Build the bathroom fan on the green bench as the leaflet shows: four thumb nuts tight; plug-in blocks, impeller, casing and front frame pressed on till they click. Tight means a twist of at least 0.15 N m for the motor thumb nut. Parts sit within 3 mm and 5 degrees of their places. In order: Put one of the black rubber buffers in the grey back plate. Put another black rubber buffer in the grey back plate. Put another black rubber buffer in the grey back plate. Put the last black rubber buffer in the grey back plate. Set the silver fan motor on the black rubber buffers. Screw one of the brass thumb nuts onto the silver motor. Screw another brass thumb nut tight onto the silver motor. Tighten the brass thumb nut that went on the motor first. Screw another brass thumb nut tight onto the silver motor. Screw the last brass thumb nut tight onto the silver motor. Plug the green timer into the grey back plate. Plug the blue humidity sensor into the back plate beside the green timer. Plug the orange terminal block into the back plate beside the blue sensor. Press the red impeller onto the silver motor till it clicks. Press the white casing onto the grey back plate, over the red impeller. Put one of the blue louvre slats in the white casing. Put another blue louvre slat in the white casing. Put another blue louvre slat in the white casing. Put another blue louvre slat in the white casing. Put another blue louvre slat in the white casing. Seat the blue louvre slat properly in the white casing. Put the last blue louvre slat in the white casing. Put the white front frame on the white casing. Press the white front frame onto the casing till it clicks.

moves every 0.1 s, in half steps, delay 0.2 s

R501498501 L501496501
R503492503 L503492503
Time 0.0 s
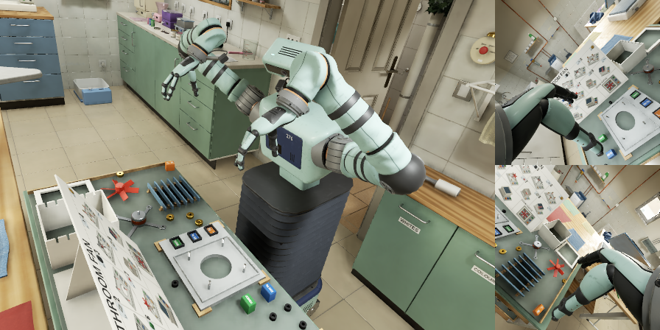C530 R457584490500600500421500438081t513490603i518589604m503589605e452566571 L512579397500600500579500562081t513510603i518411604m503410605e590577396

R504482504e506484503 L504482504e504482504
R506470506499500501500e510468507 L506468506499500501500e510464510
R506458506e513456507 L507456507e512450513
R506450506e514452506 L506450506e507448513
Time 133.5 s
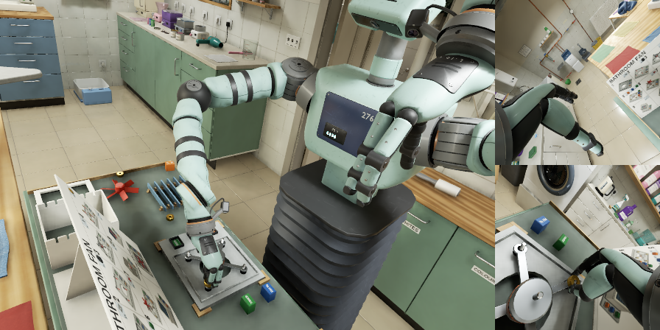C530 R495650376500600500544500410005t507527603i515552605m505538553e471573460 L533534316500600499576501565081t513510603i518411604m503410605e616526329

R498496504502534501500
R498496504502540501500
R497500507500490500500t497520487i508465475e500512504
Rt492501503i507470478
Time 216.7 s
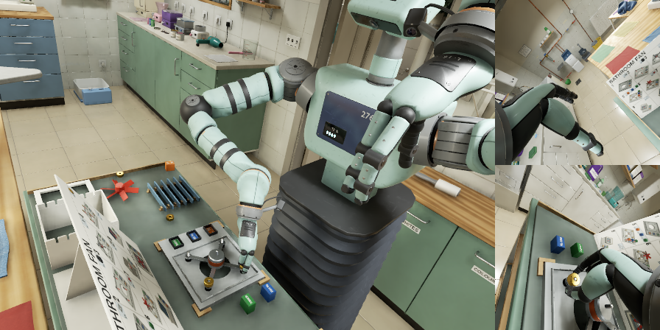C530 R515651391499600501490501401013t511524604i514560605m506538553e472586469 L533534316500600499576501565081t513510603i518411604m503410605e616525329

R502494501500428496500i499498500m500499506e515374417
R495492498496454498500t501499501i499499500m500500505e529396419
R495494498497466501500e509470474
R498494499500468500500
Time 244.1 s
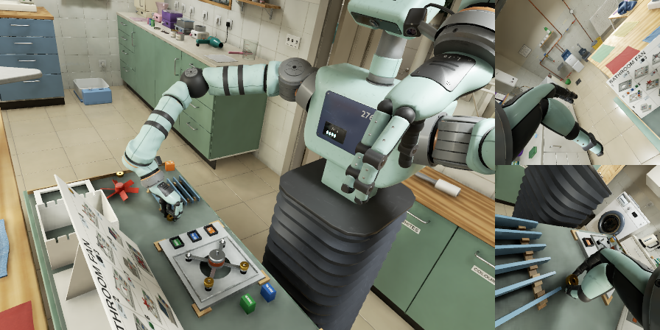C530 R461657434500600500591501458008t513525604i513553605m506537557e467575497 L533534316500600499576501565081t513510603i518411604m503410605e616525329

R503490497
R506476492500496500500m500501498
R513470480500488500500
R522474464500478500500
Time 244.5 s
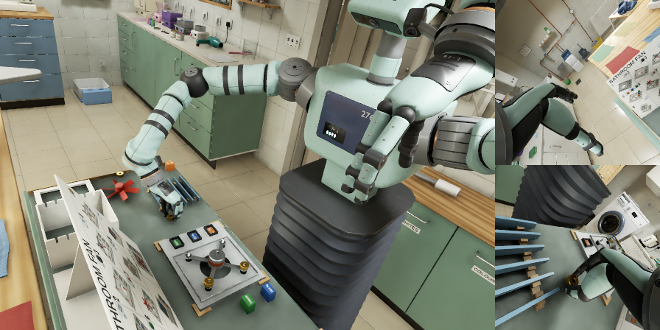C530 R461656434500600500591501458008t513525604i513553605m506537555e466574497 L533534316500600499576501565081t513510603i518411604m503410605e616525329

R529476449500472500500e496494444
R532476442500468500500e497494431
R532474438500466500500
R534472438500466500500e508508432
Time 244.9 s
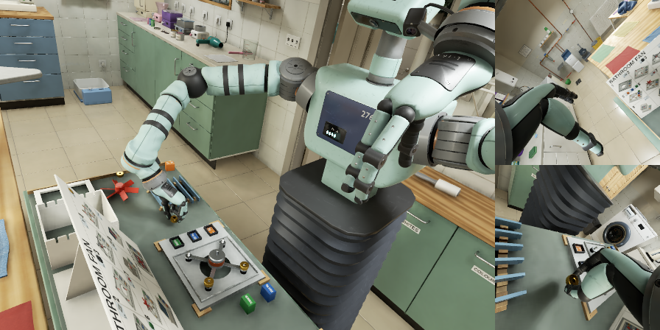C530 R465651427500600500596500472008t513525604i513553605m506538553e466573489 L533534316500600499576501565081t513510603i518411604m503410605e616525329

R533472440500466500500e514512429
R533474440500468500500
R533476440499468502500
R533476440499466502500e525512424
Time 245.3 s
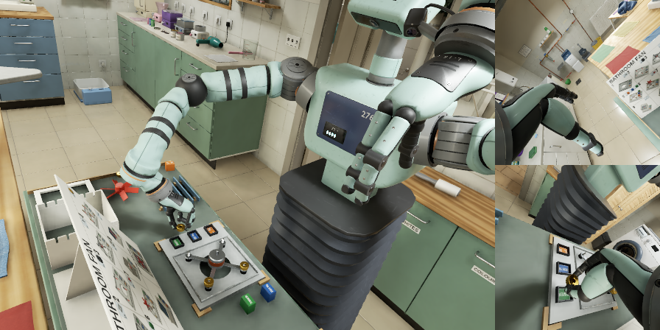C530 R473645411500600500600500500008t513525604i513553605m506538553e467573474 L533534316500600499576501565081t513510603i518411604m503410605e616525329

R530482446500468500500e530518426
R525494458502474501500e532522438
R516506474499480502500e528522456
R508518491499486502500
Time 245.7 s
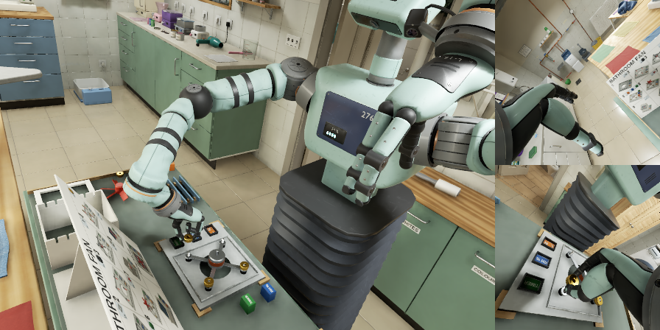C530 R479641398500600500597500525008t513525604i513553605m506538553e472575458 L533534316500600499576501565081t513510603i518411604m503410605e616525329

R504518500500492500500
R501512503500496500500
R499504502
hold
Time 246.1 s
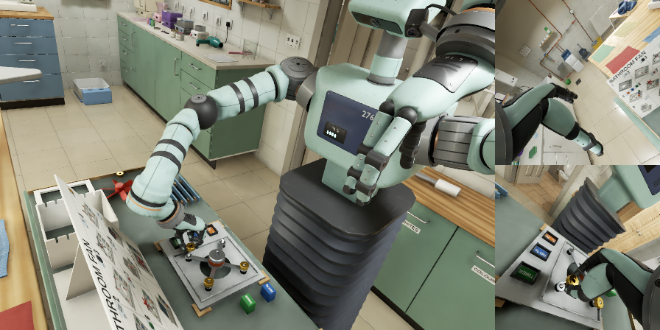C530 R481645396500600501594500533008t513525604i513553605m506538553e477579451 L533534316500600499576501565081t513510603i518411604m503410605e616525329

hold
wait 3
R502498505
hold
R500496504
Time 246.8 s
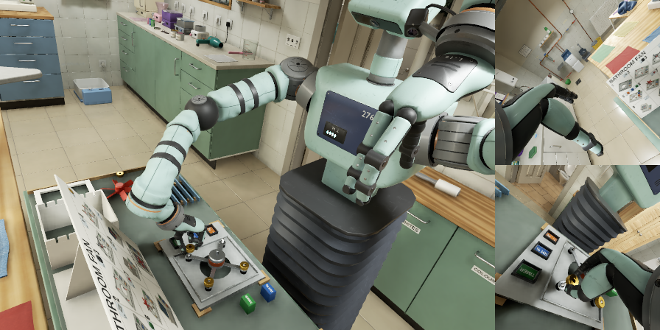C530 R481646395499600501594500534008t513525604i513553605m506538553e477580451 L533534316500600499576501565081t513510603i518411604m503410605e616525329

hold
hold
hold
R501498503
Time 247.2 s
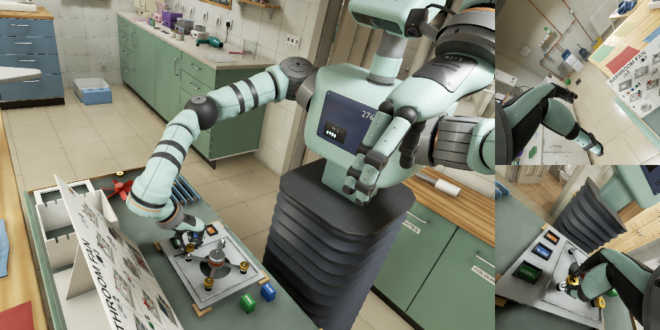C530 R481646396499600501594500534008t513525604i513553605m506538553e477580451 L533534316500600499576501565081t513510603i518411604m503410605e616525329

R500500504
R500500504
R500502504
R501502503
R501502503
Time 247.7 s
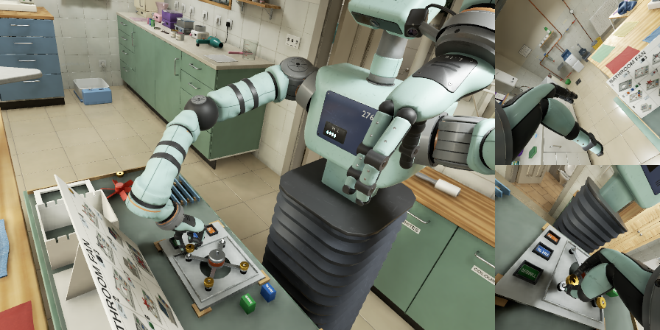C530 R480646396499600501594500534008t513525604i513553605m506538553e477580452 L533534316500600499576501565081t513510603i518411604m503410605e616525329

R501502503
R501502503
R503504503
R503508503
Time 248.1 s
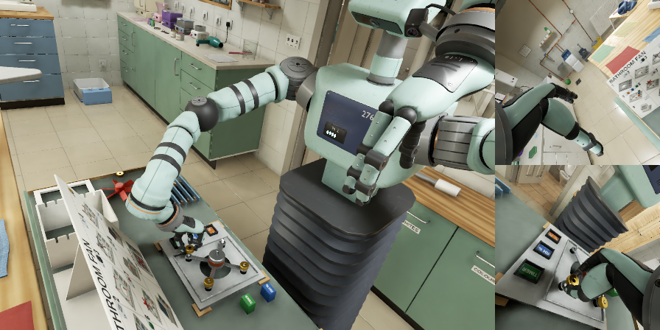C530 R480647396499600501594500534008t513525604i513553605m506538553e477581451 L533534316500600499576501565081t513510603i518411604m503410605e616525329

R501496503
hold
hold
hold
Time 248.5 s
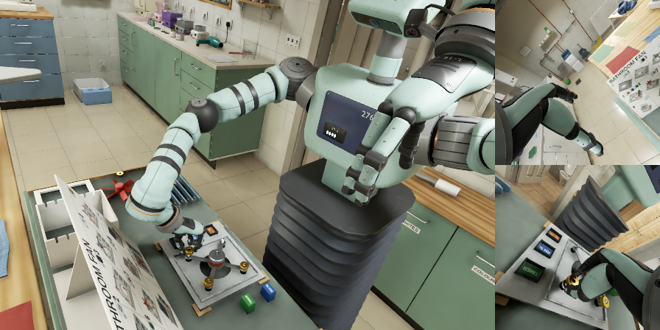C530 R480648396499600501594500534008t513524604i513553605m506538553e478581451 L533534316500600499576501565081t513510603i518411604m503410605e616525329

hold
hold
hold
R503490503
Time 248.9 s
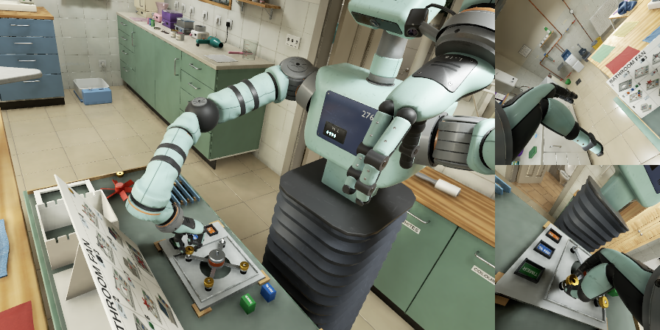C530 R480648396499600501594500534008t513524604i513553605m506538553e478581451 L533534316500600499576501565081t513510603i518411604m503410605e616525329

R503484503
R503484503
R500488504
hold
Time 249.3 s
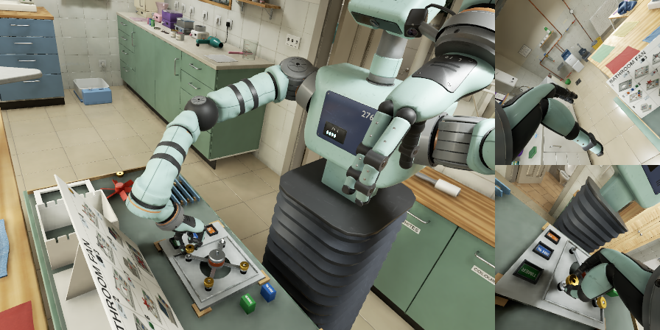C530 R480647396499600501594500534008t513524604i513553605m506538553e477580452 L533534316500600499576501565081t513510603i518411604m503410605e616525329

hold
hold
R502498501
hold
R501500503
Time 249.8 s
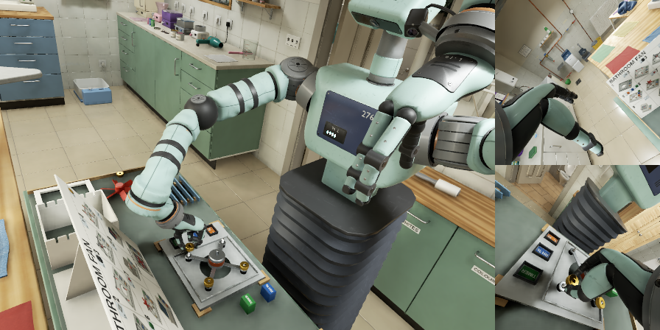C530 R480646396499600501594500534008t513524604i513553605m506538553e477580452 L533534316500600499576501565081t513510603i518411604m503410605e616525329

R501504503
R501504503
R501504503
R501504503
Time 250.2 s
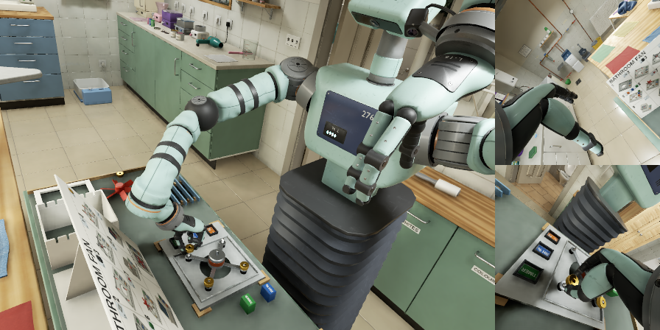C530 R480647396499600501594500534008t513524604i513553605m506538553e477580451 L533534316500600499576501565081t513510603i518411604m503410605e616525329

R501502503
R501504503
R501506503
R503506503
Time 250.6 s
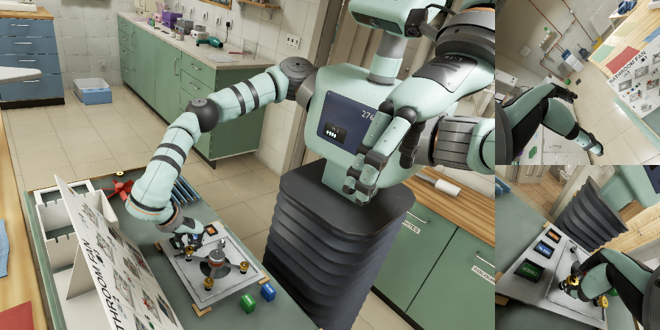C530 R480648396499600501594500534008t513524604i513553605m506538553e478581451 L533534316500600499576501565081t513510603i518411604m503410605e616525329

R503504503
R501502503
R503496503
hold
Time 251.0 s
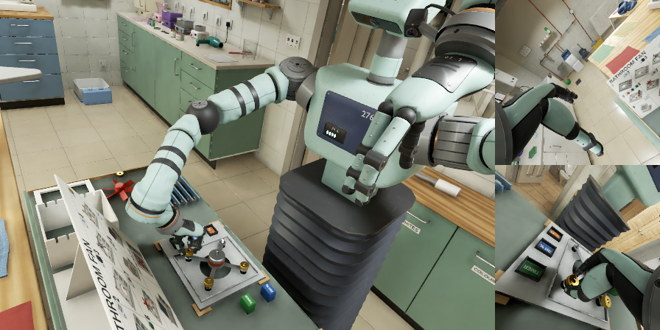C530 R480650396499600501594500534008t513524604i513553604m506538553e478582451 L533534316500600499576501565081t513510603i518411604m503410605e616525329

hold
hold
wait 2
R500496504500514500500
R500494504498534499500t501516496i502489497
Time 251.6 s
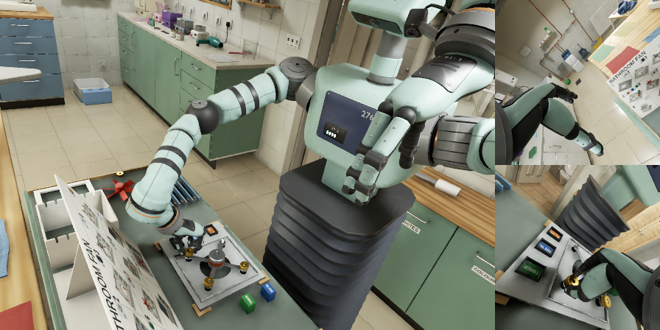C530 R480650396499600501594500534009t513524604i513552604m506538553e478582451 L533534316500600499576501565081t513510603i518411604m503410605e616525329

R498494504497558501500t502516495i502488496
R499496502498576499500i502487496
R499496502498582499500
R497496501498580499500e477496568
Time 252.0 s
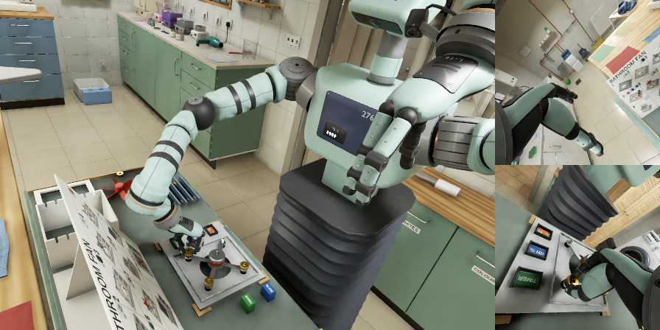C530 R480649396499600500600501502008t512525604i513553605m506538553e475583457 L533534316500600499576501565081t513510603i518411604m503410605e616525329

R497496501498574499500
R498496504498568499500
R498496504498562499500
R497496503500558500500
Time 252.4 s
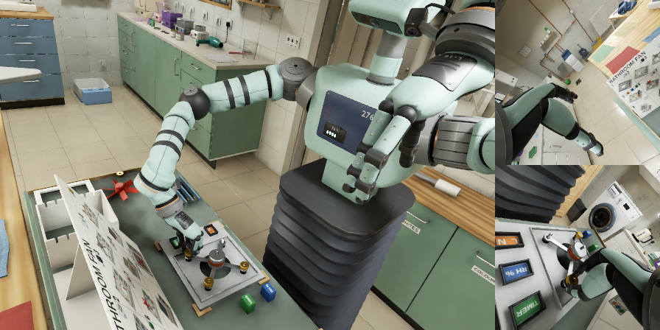C530 R480649396499600500585501447007t512526604i513554605m506538553e470582472 L533534316500600499576501565081t513510603i518411604m503410605e616525329

R498496504500556500500
R498496504497556501500e490470524
R498496505497558501500
R498496505500558500500
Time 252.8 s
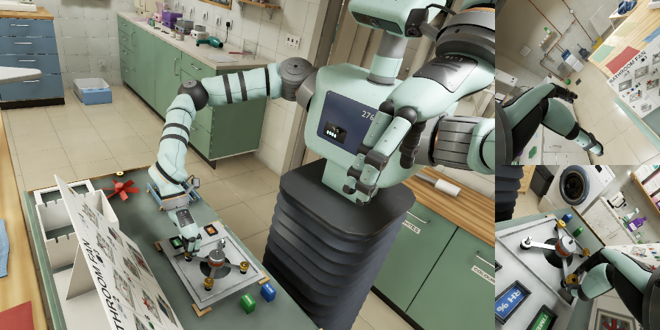C530 R480649396500600501554501416007t513526604i513554605m506538553e468579481 L533534316500600499576501565081t513510603i518411604m503410605e616525329

R498496505500556500500
R499496506499554502500e501508518
R499498506499556502500
R498496505499558502500
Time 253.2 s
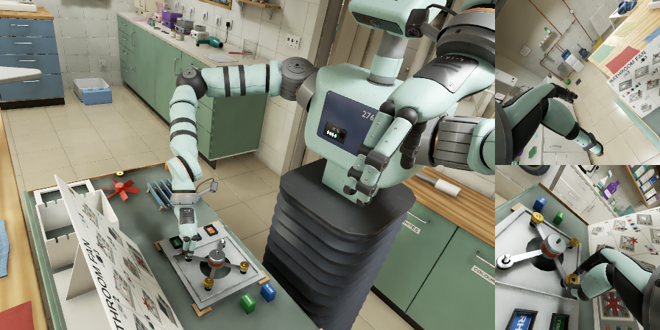C530 R480649396500600501515501401007t513527604i513554605m506538553e466572483 L533534315500600499576501565081t513510603i518411604m503410605e616525329

R498496505499558502500t502512496i503483494
R498496505499558502500i502484494
R499496506499560502500
R499496506499564502500
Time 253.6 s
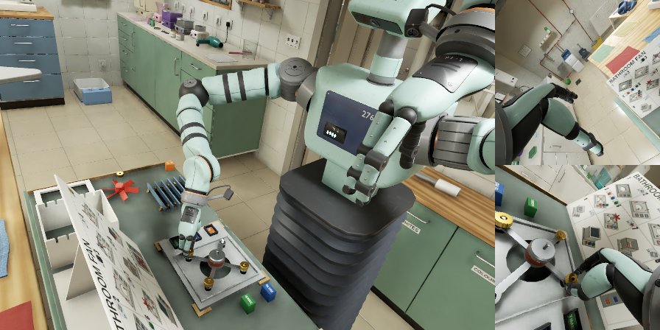C530 R480649396500600501478501403007t514527603i513555605m506538553e467580487 L533534316500600499576501565081t513510603i518411604m503410605e616525329

R499496506499570502500
R502496505499576502500t499512496i503484495
R503496503499582502500e525542448
R503496503501580503500
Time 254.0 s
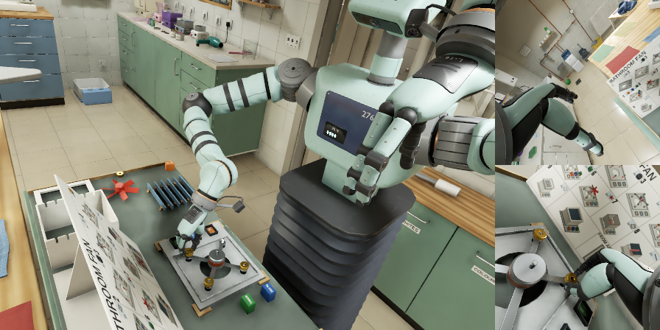C530 R480649397500600500435500424007t515527604i513554605m506538553e471589484 L533534315500600499576501565081t513510603i518411604m503410605e616525329

R501496503501550503500
hold
hold
hold
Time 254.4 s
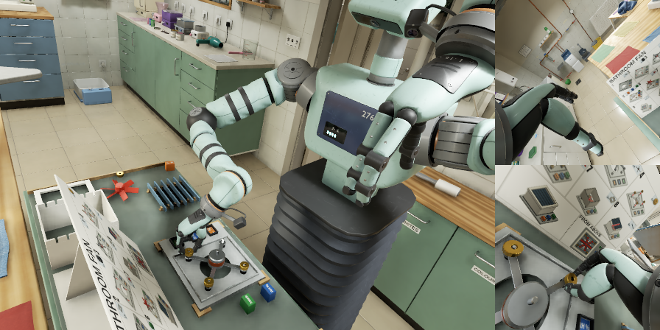C530 R480649397500600500406500467007t514526604i514554605m506538553e476597475 L533534315500600499576501565081t513510603i518411604m503410605e616525329

R501498503500494500500t500507498i501492498
R502498501500480500500t499500500i500499500
R502498501500444500500t500499500i500501500
R501498503500410500500t500498500i500501500e469448552
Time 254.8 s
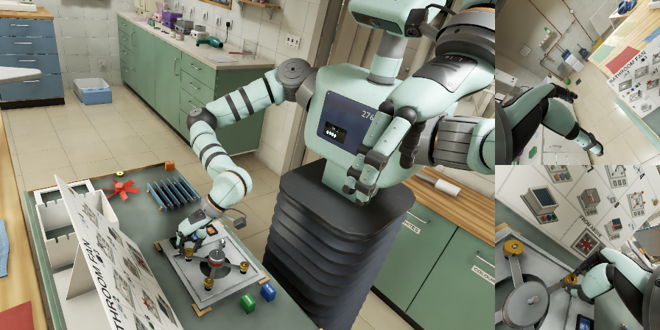C530 R480649396500600500407500463008t514526604i514554605m506538553e476597475 L533534316500600499576501565081t513510603i518411604m503410605e616525329

R500498504500394500500t500498500i500501500
R501496503501390498500t500498500i501501500
R503496503501390498500t500498500i501500499
R503496503499392497500e476410485
